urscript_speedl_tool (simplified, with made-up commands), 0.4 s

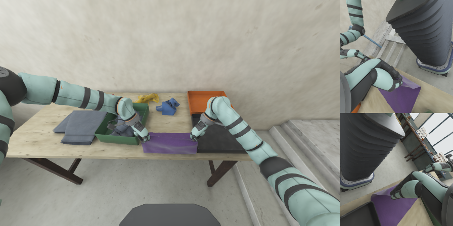R 134 491 310, 8 100 4, -90 9 -42, 0, tips 8 36 105, 15 40 104, 4 37 105. L -137 491 308, -13 99 6, -90 -14 42, 0, tips 12 -36 103, 17 -45 105, 3 -45 104. Base. Head 0 40. Camera 1429, 0 70 71, 100 0 0

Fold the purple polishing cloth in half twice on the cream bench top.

right: speedl(in_tool([-0.062, -0.023, 0.046, 0.15, 0.00, -0.02]), a=5)
right: rq_move(255)
right: set_thumb([0.000, 0.000, 0.000])
right: set_index([0.000, 0.000, 0.000])
right: set_middle([0.000, 0.000, 0.000])
left: speedl(in_tool([-0.060, 0.020, 0.049, -0.14, -0.01, 0.00]), a=5)
left: rq_move(255)
left: set_thumb([0.000, 0.000, 0.000])
left: set_index([0.000, 0.000, 0.000])
left: set_middle([0.000, 0.000, 0.000])
set_base([0.000, 0.000, 0.000])
set_head([0.00, 0.00])
